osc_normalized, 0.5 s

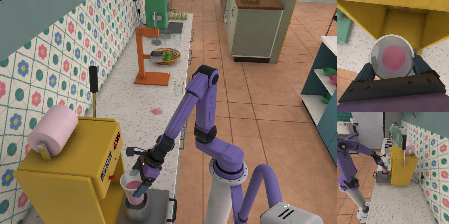R 364 189 228, 50 19 -85, 36 -93 0, 83. Camera 183 702 995, 9 -77 -63, -99 -11 0

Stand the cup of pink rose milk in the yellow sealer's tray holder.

[-0.001, -0.005, -0.341, 0.000, 0.000, 0.000, -0.62]
